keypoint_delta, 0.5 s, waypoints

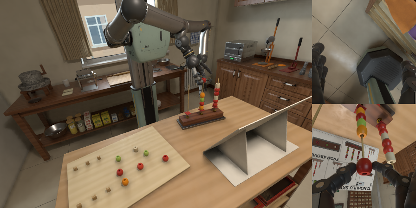R 236 308 770, 45 84 -31, 57 0 82, 24, tips 0 -22 145, 23 94 136, 0 20 146, -23 87 140. L 378 621 1216, 11 99 -13, -45 -7 -89, 126, tips 0 76 145, 23 -74 147, 0 -74 147, -23 -74 147. Base. Camera 1431, -5 50 87, 100 9 0

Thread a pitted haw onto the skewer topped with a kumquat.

R499559499502499504497499496t500501500i500500500m500499500r500500500 L500500500500500500500500500 B500500500
